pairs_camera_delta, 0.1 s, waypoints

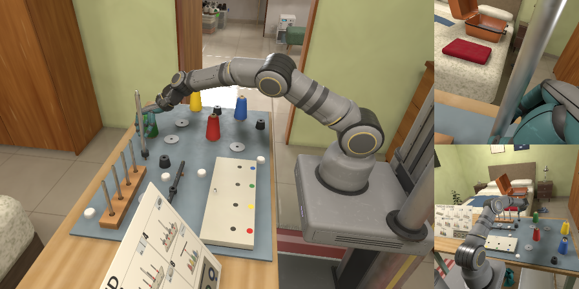R -247 -36 952, -21 96 16, -92 -25 29, 3, tips 13 28 104, 13 50 105, 5 37 56. Base. Camera 662, 3 -81 -59

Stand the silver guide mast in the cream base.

position x=+57 y=-12 z=-56 rotation rx=+0.6 ry=-14.4 rz=-10.5 grip=-3 thumb thumb_x=+1 thumb_y=+11 thumb_z=-3 index index_x=+2 index_y=-11 index_z=-4 middle middle_x=+0 middle_y=+1 middle_z=-2 | base forward=+0 left=+1 turn_left=+0.0
